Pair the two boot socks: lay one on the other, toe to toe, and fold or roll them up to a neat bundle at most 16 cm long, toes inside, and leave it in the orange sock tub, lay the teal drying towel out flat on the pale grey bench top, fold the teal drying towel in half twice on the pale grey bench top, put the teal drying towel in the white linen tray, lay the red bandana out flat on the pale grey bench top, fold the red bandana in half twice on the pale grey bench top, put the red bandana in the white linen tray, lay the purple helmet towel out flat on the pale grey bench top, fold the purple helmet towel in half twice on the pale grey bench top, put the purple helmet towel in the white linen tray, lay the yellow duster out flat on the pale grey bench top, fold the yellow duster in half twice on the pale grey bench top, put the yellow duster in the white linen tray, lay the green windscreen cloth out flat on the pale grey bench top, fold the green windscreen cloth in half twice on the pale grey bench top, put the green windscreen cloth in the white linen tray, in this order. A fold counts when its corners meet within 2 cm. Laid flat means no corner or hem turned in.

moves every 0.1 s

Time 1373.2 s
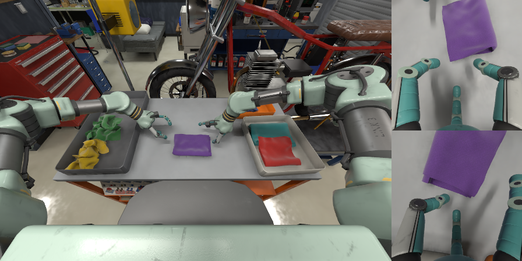C552 R522640346472596497514507599086t500475647i588551636m478512647e592548316 L456637355561579500520485403074t500545647i539478647m461478646e382560303 E500552

R487502498505482489500
R487502498505482489500
R488502498505483489500
R490501498504485491500
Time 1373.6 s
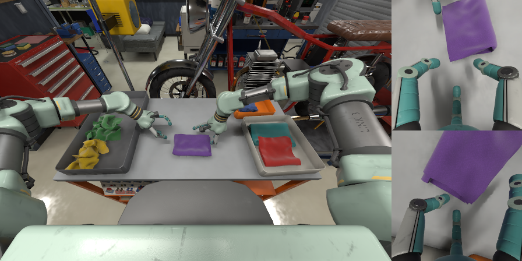C552 R518641346483599498496502600086t500475647i588551636m478512647e582547320 L456637355561579500520485403074t500545647i539478647m461478646e382560302 E500552

R492500498503488493500
hold
hold
hold
